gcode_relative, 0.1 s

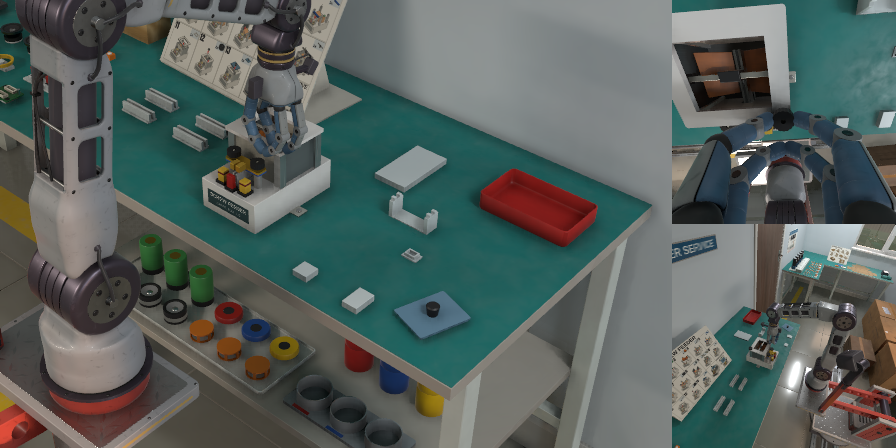R 701 -24 154, -7 0 -100, -5 -100 0, 18, tips 18 -17 147, 18 17 147, -18 6 143, -18 -4 142. Base. Camera -389 -1053 1100, 62 51 -59, 64 -76 2

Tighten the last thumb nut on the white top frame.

G91 G1 X0.0 Y1.2 Z-0.1 A0.0 B0.0 C-3.9 S3.2
